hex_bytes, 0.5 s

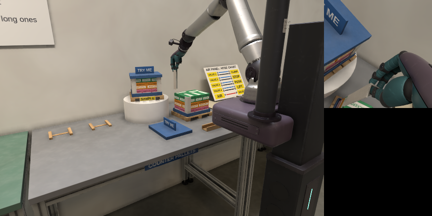R 82 148 1321, -3 100 2, -47 -4 88, 0, tips 15 40 124, 24 54 125, 5 54 124, -10 43 56, -22 42 50. Base. Camera 1275, -1 29 96, 100 3 0

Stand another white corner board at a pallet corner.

82B8AE88F800800800FFF800800800800800800803811808800800800800800800800800800
